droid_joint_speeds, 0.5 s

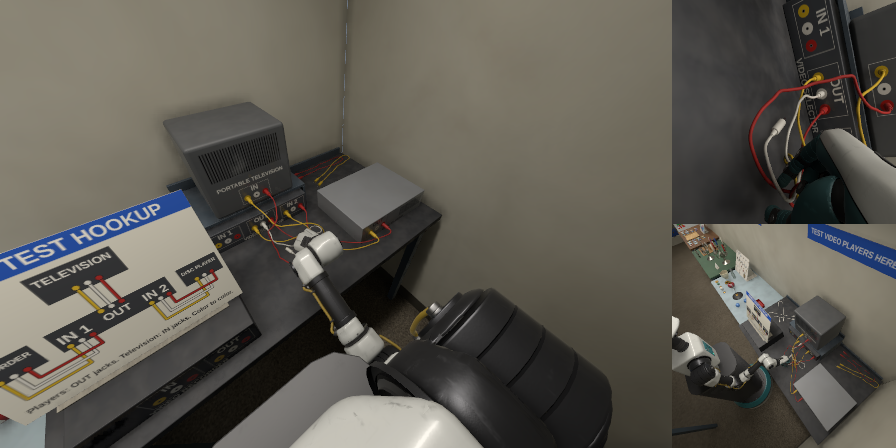R joints 4 2 108 -6 -64 -34, 483 -289 32, 21 -46 -87, 91 42 0, 10, tips 15 29 124, 15 65 125, 7 43 74, -10 41 66, -21 39 59. Torso joints 366. Base. Head -38 45. Camera 67 -54 668, 53 -43 -73, -62 -79 1

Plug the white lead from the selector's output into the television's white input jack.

[0.00, 0.00, -0.01, 0.00, 0.01, 0.00, 1.00, 0.000, 0.015, 0.000, 0.002, -0.013, -0.001, 0.000, 0.000, 0.000, 0.000, 0.000, 0.000, 0.000, 0.000, 0.000, 0.000, 0.000, 0.000, 0.000, 0.00, 0.00]
